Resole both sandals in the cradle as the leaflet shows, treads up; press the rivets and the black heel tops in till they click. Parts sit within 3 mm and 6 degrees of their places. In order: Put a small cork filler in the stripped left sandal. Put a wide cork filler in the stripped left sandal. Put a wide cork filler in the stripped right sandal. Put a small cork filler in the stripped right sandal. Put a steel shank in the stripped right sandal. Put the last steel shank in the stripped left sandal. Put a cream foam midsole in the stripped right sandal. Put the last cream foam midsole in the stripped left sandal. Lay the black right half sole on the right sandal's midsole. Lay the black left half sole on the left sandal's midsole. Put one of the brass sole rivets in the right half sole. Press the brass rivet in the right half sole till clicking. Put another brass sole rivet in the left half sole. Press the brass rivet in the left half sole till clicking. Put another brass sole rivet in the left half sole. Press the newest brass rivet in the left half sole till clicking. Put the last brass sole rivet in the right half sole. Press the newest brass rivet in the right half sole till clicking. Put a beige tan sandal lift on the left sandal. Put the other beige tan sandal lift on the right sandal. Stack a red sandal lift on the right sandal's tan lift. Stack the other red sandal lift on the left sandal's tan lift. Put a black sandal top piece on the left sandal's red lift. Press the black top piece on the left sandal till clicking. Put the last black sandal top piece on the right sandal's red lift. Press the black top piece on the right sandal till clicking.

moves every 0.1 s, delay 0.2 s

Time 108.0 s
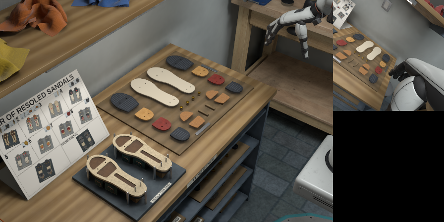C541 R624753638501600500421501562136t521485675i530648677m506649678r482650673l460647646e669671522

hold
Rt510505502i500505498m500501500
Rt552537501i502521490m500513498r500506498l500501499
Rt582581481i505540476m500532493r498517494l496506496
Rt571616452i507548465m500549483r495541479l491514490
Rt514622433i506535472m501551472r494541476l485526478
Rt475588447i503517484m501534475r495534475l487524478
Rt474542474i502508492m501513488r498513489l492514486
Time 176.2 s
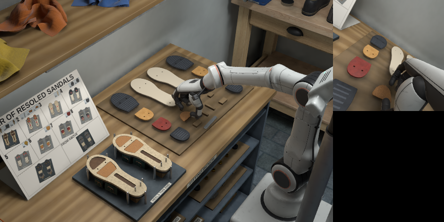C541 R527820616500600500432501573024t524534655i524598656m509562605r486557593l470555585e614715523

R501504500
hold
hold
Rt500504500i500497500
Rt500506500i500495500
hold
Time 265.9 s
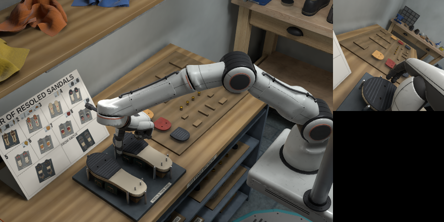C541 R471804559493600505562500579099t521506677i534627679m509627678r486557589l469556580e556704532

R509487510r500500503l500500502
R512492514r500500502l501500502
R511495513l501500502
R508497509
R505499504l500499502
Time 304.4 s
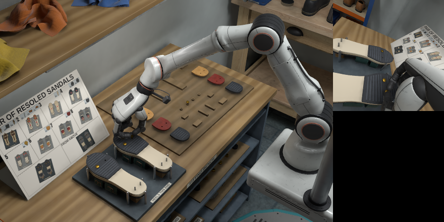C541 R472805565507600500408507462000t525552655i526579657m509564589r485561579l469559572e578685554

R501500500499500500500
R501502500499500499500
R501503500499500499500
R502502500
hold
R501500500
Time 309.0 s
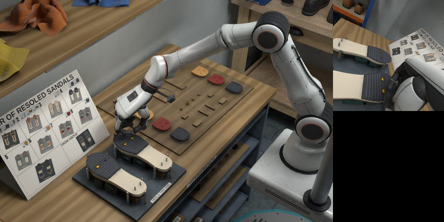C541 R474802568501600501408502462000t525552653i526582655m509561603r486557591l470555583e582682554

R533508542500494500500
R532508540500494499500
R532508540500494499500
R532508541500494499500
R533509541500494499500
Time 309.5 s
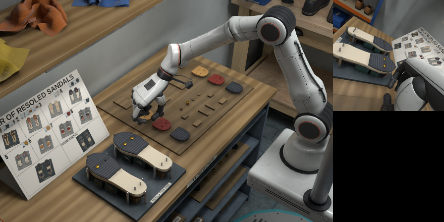C541 R490805588501600501412501452006t524547655i525587657m509562605r486557593l470555584e587682563

R532509540500494499500
R533509541500494499500
R532508541501494499500
R533509541501494499500
R532509541500494499500
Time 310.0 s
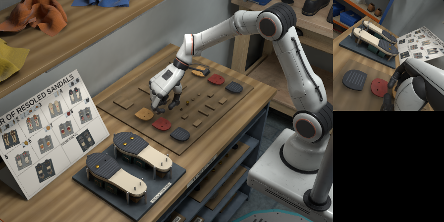C541 R507810610500600500418501443006t524547655i525587657m509562605r486557593l470555584e590685574

R532509540500495499500
R528508535500496499500
R524507529500496499500
R515508519
R507508509
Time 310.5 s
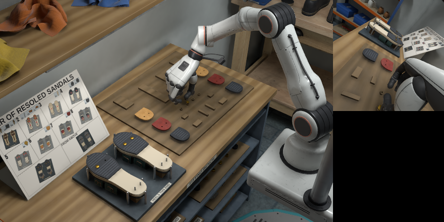C541 R524815631500600500424500435006t524547655i525587657m509562605r486557593l470555584e593692587

R503505502
R501501500501500499500
hold
R500499499
hold
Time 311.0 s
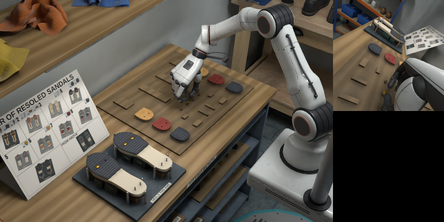C541 R528818637501600500426501433006t524547655i525587657m509562605r486557593l470555584e593695591

hold
hold
R500499498
hold
hold
hold
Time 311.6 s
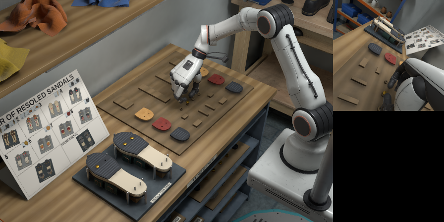C541 R528818636502600501426502433006t524547655i525587657m509562605r486557593l470555584e593695591

R501504500
R501509500
R501510499
R501507499
hold
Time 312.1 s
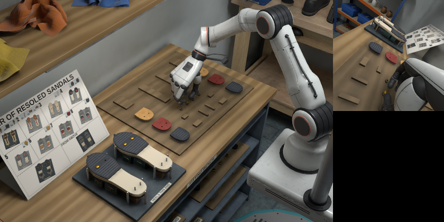C541 R528820636502600500426501433006t524547655i525587657m509562605r486557593l470555584e593696592

hold
hold
Rt500506500i501495500
hold
Ri501495500
Rt500503500i500495500
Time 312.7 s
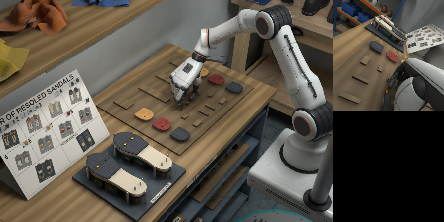C541 R528822636502600501426501433004t524548655i525586657m509562605r486557593l470555584e592696592

Rt500503500i500495500
Rt500498499i500499499
Rt500501498i500498498m500500499r499500499
Rt501503497i501497497m500500496r499501497l501501497
R500495499i500496499m500499495r500500496
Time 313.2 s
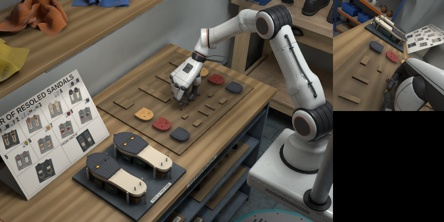C541 R528822636502600501426501433000t524553655i526580657m509562605r486557593l470555584e592696592

R498485497i501496498m500500495r500500496l501501496
R491479488500501500500t501505498i501495498m500500495r500500496l500500496
R480480473500502500500t500506498i501495497m500500495r500500496
R472484463500503500500t500505498i501495498m500500496r500501496l501501497
R469486458500504500500m500500496r500501496l501501497
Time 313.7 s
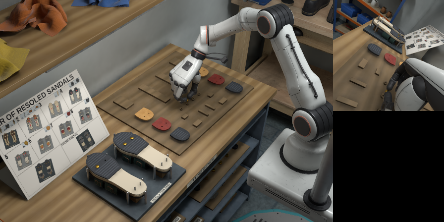C541 R526817634501600500425501433000t525552654i526579656m509562599r486557588l470557580e593694589

R469487458500504500500t501506497m500500496r500501496l501501497
R468488458500504501500i501494497m500500496r500501496l500501497
R468489459500504501500t501507497m500501496l500501497
R469488459500504501500i501493496r499502498
R469488458500505501500m500502498r499502498l500501498
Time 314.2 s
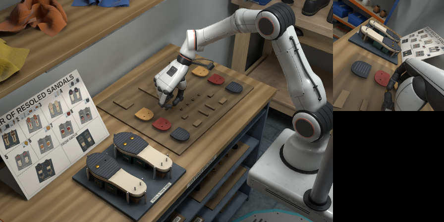C541 R509810613502600501421502439000t524552654i526579657m510562592r486558582l470558575e590686576

R468488457499505501500
R468488458499504501500
R469489459500504501500
R469489458500504502500
R468490458500504502500
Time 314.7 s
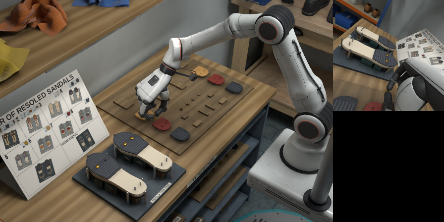C541 R491804590503600501416503446000t524552655i526579657m510564589r486560580l469560572e586683564

R468492459500505501500
R468494458500505501500
R469495458500504502500
R469497459500504502500
R468499458499504501500
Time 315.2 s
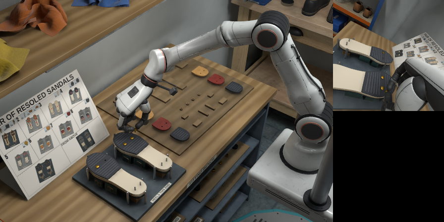C541 R473800567503600501412503453000t524552655i526579657m510564589r486560580l469560572e581683555

R467499458499505501500
R470500461500504502500
R475501466500503502500
R481504475
R490508486
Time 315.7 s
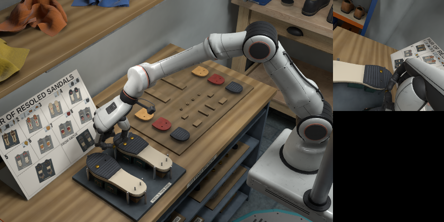C541 R455799544503600501408503461000t524552655i526579657m510564589r486560580l469560572e572688546

R497508495
hold
hold
hold
hold
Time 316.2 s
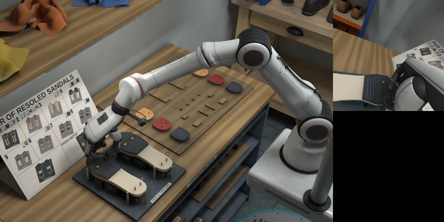C541 R449803537502600501408502462000t524552655i526579657m510564589r486560580l469560572e568691544

hold
hold
R501499501
hold
R502498501
R502498501
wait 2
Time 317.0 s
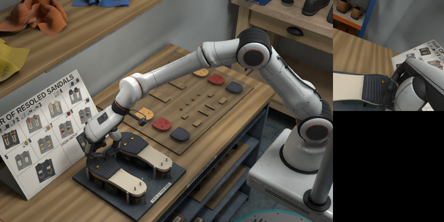C541 R449803537501600501408501462000t524552655i526579657m510564589r486560580l469560572e568691544

R501500500499500500500
R501501500498500500500
R502502501
R502502501
R502502500
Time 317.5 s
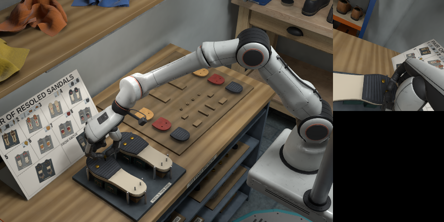C541 R449803537501600499408501462000t524552655i526579657m510564589r486560580l469560572e568691544

R501502500
hold
R501500500
hold
hold
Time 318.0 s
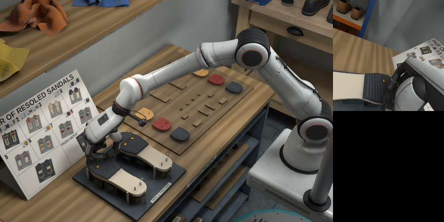C541 R449805537501600499408501462000t524552655i526579657m510564589r486560580l469560572e567692544

R501501500498500500500
R501503500497500500500
R501504501
R501502500
hold
R501499500
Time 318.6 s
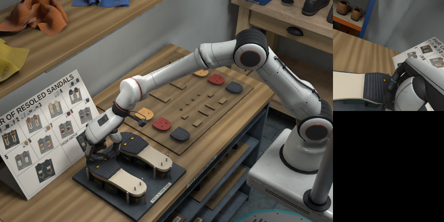C541 R449806537502600496408500462000t524552655i526579657m510564589r486560580l469560572e566693545

hold
hold
Rt502506498i501495498r500501500
Rt500502499i500498499
Rt500499500i500501500r500499500
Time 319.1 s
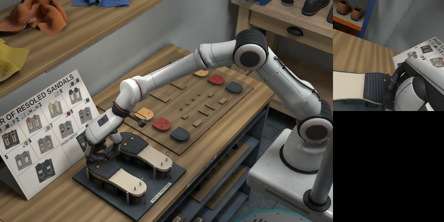C541 R449807537502600496408500462000t524552655i526579657m510564589r486560580l469560572e566693545

Rt500498500r500499500
Rt500497500i500503500
Rt500497500i499504500m500499505r500499503l501498503
Rm500499508r500499505l500498505
Rm499499508r500498510l501496506
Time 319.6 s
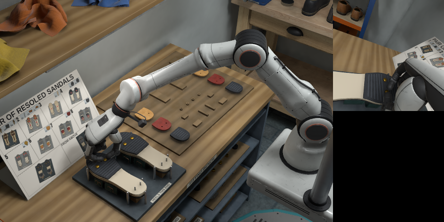C541 R449807537502600496408500462001t524550655i526581657m510564589r486559580l469559572e566693545

Ri500501500r500499508l501498507
R502496500502500500500m500500503r500499506l500500505
R502492501505500500500m500500503r500500503l500500505
Rt500501500m500500503r500500503
Rm500500503l501500502
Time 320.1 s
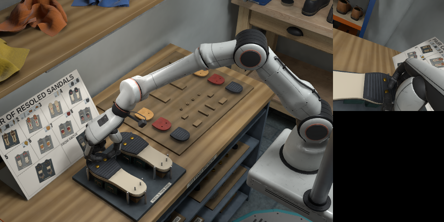C541 R449806537502600498408501462004t524549655i525584657m509562598r486557591l469556581e566693545

Rm500500503l501500501
Rm500500503
Rt500502500i500497500m500500504r500500501
R502499500t500505500i500495500
R502500500
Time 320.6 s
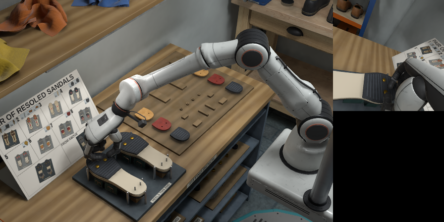C541 R449805538502600501408502462002t524550655i525584657m509562603r486557593l470556584e567692544

R501501500t500504500i501495500
R501501500t500503500i501495500
R501501500t500503500i501495500
R502504500t500504500i500496500
R502514500t500499499i500499499
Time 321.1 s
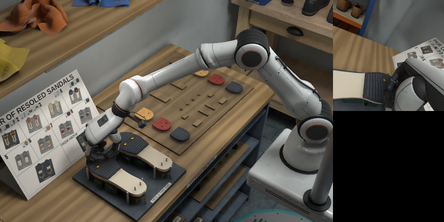C541 R449806538502600501408502462000t524555655i526577657m509562605r486557594l470556584e567692544

R503524500t501507496i501492496m500500498r500500498l500500499
R504524501t503518490i504482490m500500495r500500496l500500497
Rt505529484i506473484r500500496l501500496
R505521501t505530484i506473483m500500495r500500496l501501496
Rm500500496r500500496l501501496
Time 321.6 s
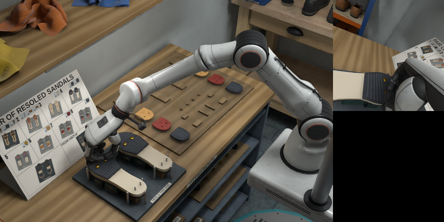C541 R448807537500600500407500462000t524558651i527573652m509562602r486557591l470556582e565693544

R505518500i505475485
R505505500t504521490i504482491m499500500r499500500l501500500
R504491500t501504498i500498499m499500503r500500503l500500502
R503482501t500492502i498509503m499502505r499501505l500499502
R503476502t500491502i498511503m500501505r500501505l500499502
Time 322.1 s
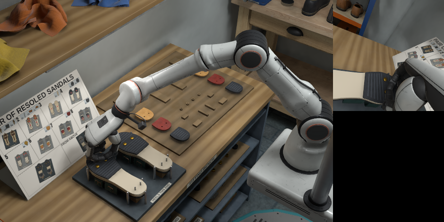C541 R449807537502600500408502462000t524559653i527573654m509562598r486557587l470556579e566693544

R508480507r500500503l500500502
R511484513m500499502r500500502l500500503
R512489514m500499502
R510494510r500500501l500500502
R506498505l501500502
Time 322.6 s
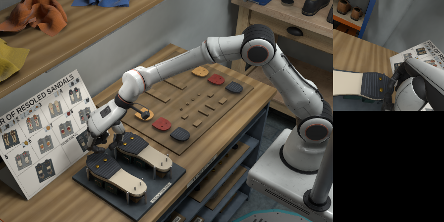C541 R452798541501600501408501462002t524550655i525584657m509563604r486557593l469556583e571689545

hold
hold
hold
hold
Rt501495506i499507508
Rt500478518i496527519
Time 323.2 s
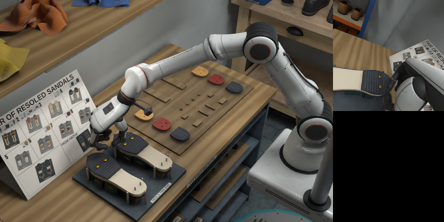C541 R454797543502600501408502462002t524549655i525584657m509562605r486557594l470556585e573687546

Rt500458522i495549520
Rt500446514i498550511
Rt498457503
Rt497476498i501516497
hold
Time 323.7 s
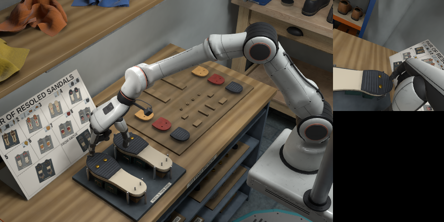C541 R454797543502600501408502462080t524500678i521639679m509562605r486557594l470556585e573687546

Rt499498499
hold
hold
Rt500499500
hold
